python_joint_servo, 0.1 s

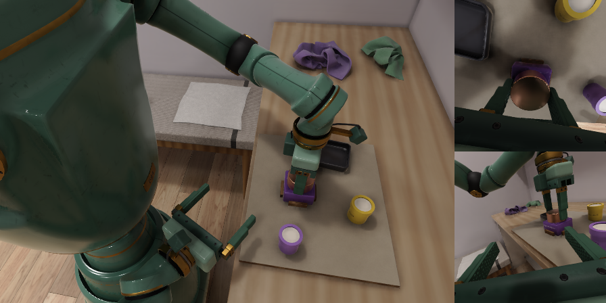R joints 28 47 -90 118 -94 -36 -42, 304 -15 75, 53 84 0, 84 -53 0, 110. L joints 55 18 -59 98 99 -134 -79, 457 78 66, 0 0 -100, -18 -98 0, 57. Torso joints 312. Base. Camera 369 -338 601, -11 66 -74, 99 13 -4
right.servo_j([0.496, 0.828, -1.579, 2.051, -1.633, -0.635, -0.742])
right.gripper.move(0.110)
left.servo_j([0.956, 0.321, -1.029, 1.702, 1.730, -2.334, -1.378])
left.gripper.move(0.057)
torso.move(0.312)
base.move(0.000, 0.000, 0.000)

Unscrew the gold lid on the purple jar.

right.servo_j([0.496, 0.827, -1.578, 2.052, -1.632, -0.635, -0.744])
left.servo_j([0.955, 0.324, -1.030, 1.705, 1.728, -2.331, -1.367])
left.gripper.move(0.047)
